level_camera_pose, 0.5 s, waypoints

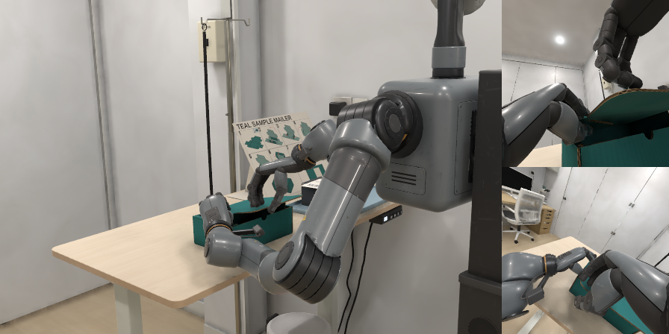R 19 365 1284, -28 96 -7, -82 -20 54, 30, tips 17 24 124, 26 70 125, 6 70 125, -15 71 121. L -78 406 1379, 14 35 93, 42 83 -38, 2, tips 13 -33 123, 24 -48 123, 6 -55 124, -14 -59 120. Base. Camera 1392, -1 21 98, 100 3 0
R505591571472596493418480554030t500500500i500500500m500500500r500500500 L480602595514535593542583462002t500500500i500500500m500500500r500500500 B500500500

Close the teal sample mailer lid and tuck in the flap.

R503604571465594499422471556029i500499499 L480604595518536592542581460001t508463482i499517490m500513494r500504499
